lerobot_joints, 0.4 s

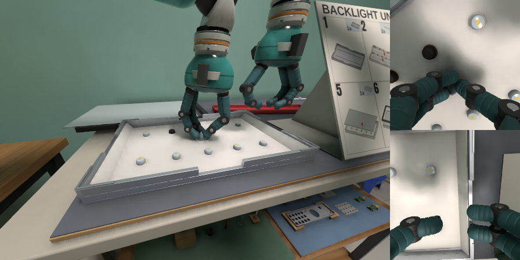R joints 133 80 -117 121 -77 65 -31, 430 -250 895, -1 -1 -100, -1 -100 1, 24, tips 0 -21 130, 12 20 131, -12 20 131. L joints 114 19 -83 83 -88 85 -37, 433 -103 852, 0 6 -100, -58 -82 -5, 0, tips 0 9 144, 12 -4 146, -12 -13 146. Torso joints 418. Base. Head -14 26. Camera 190 -23 981, 87 -22 -44, -25 -97 0
{"right_j1.pos": 132.6, "right_j2.pos": 80.2, "right_j3.pos": -117.1, "right_j4.pos": 120.6, "right_j5.pos": -77.0, "right_j6.pos": 65.1, "right_j7.pos": -31.0, "right_grip.pos": 19, "right_thumb_x.pos": 0.0, "right_thumb_y.pos": -21.3, "right_thumb_z.pos": 129.5, "right_index_x.pos": 11.5, "right_index_y.pos": 20.0, "right_index_z.pos": 130.8, "right_middle_x.pos": -11.5, "right_middle_y.pos": 20.2, "right_middle_z.pos": 130.6, "left_j1.pos": 113.5, "left_j2.pos": 18.9, "left_j3.pos": -82.7, "left_j4.pos": 83.1, "left_j5.pos": -88.1, "left_j6.pos": 84.9, "left_j7.pos": -37.1, "left_grip.pos": 0, "left_thumb_x.pos": 0.0, "left_thumb_y.pos": 8.6, "left_thumb_z.pos": 144.3, "left_index_x.pos": 11.5, "left_index_y.pos": -3.8, "left_index_z.pos": 145.8, "left_middle_x.pos": -11.5, "left_middle_y.pos": -13.5, "left_middle_z.pos": 146.2, "t1.pos": 418.2, "forward.pos": 0.0, "left.pos": 0.0, "turn_left.pos": 0.0, "pan.pos": -14.2, "tilt.pos": 25.9}

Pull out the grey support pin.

{"right_j1.pos": 132.6, "right_j2.pos": 80.2, "right_j3.pos": -117.1, "right_j4.pos": 120.6, "right_j5.pos": -77.0, "right_j6.pos": 65.2, "right_j7.pos": -31.0, "right_grip.pos": 19, "right_thumb_x.pos": 0.0, "right_thumb_y.pos": -21.4, "right_thumb_z.pos": 129.5, "right_index_x.pos": 11.5, "right_index_y.pos": 20.3, "right_index_z.pos": 130.9, "right_middle_x.pos": -11.5, "right_middle_y.pos": 19.5, "right_middle_z.pos": 131.1, "left_j1.pos": 113.8, "left_j2.pos": 18.9, "left_j3.pos": -82.6, "left_j4.pos": 82.9, "left_j5.pos": -87.9, "left_j6.pos": 85.2, "left_j7.pos": -37.3, "left_grip.pos": 0, "left_thumb_x.pos": 0.0, "left_thumb_y.pos": -6.9, "left_thumb_z.pos": 136.6, "left_index_x.pos": 11.5, "left_index_y.pos": 7.3, "left_index_z.pos": 140.2, "left_middle_x.pos": -11.5, "left_middle_y.pos": 0.0, "left_middle_z.pos": 141.2, "t1.pos": 418.2, "forward.pos": 0.0, "left.pos": 0.0, "turn_left.pos": 0.0, "pan.pos": -14.2, "tilt.pos": 25.9}
